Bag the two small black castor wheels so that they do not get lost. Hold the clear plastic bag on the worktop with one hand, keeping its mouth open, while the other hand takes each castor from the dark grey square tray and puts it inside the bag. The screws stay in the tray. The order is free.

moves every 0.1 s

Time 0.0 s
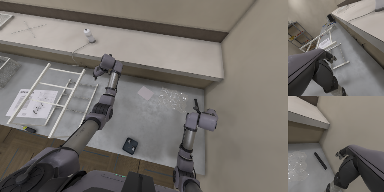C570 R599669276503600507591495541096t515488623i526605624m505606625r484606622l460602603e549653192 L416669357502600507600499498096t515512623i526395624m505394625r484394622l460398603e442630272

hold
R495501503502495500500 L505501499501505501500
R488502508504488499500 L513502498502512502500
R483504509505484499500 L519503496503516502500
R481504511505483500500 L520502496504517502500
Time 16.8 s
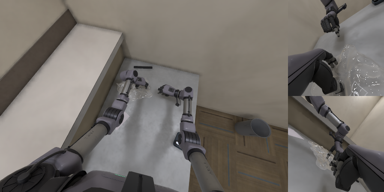C569 R530692332446581524426441533000t521544580i520547625m505544574r489540566l473538560e557642242 L493702347502600500400502491056t514487624i524414626m505417625r489460565l473463559e457635271

L503502476499517500500
L502502475499518500500
L501502475499518499500
L500502474499517499500
L499503473499517500500
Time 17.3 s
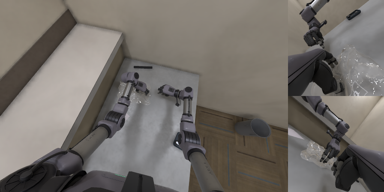C569 R530692332446581524426441533000t521544580i520547625m505544574r489540566l473538560e557642242 L494702334502600500403502524056t514487624i524414626m505417625r489460565l473463559e459638267

L499503481499511500500
hold
hold
L500502498
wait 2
L500502498500500499500
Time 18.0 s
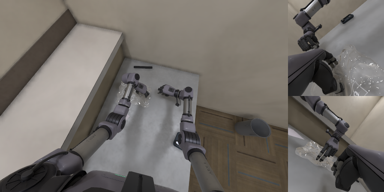C569 R530692332446581524426441533000t521544580i520547625m505544574r489540566l473538560e557642242 L494702331501600499405502530057t514487624i524414626m505417625r489460565l473463559e459639265

hold
L499503498500501500500
hold
hold
L500503499499500499500
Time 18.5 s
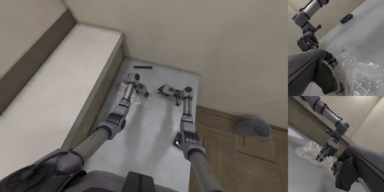C569 R530692332446581524426441533000t521544580i520547625m505544574r489540566l473538560e557642242 L494702331501600500405501531056t514487624i524414626m505417625r489460565l473463559e459640265

hold
hold
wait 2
Li499514499m500511500
Li499514500m500510501
Lm500510500
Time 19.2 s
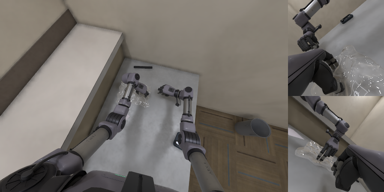C569 R530692332446581524426441533000t521544580i520547625m505544574r489540566l473538560e557642242 L494702331502600500405502531047t515487624i523425625m505425626r489460565l473463559e459639265

L499503498i500504500m500509500
L499503498
hold
hold
hold
hold
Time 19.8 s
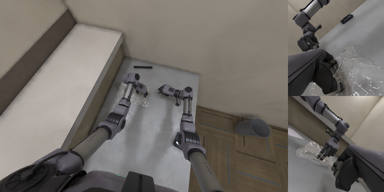C569 R530692332446581524426441533000t521544580i520547625m505544574r489540566l473538560e557642242 L494702331502600500405502531041t515487624i523429625m505433626r489460565l473463559e459639265

hold
hold
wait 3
Li501490500m500490500
Li501486500
Li501486500m500489500
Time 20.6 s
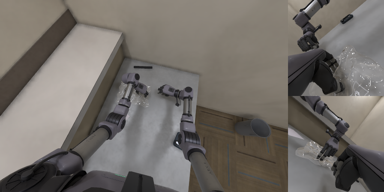C569 R530692332446581524426441533000t521544580i520547625m505544574r489540566l473538560e557642242 L494702331502600500405502531046t515487624i523423626m505429626r489460565l473463559e459639265

Lm500489500
Lm500491500
hold
hold
hold
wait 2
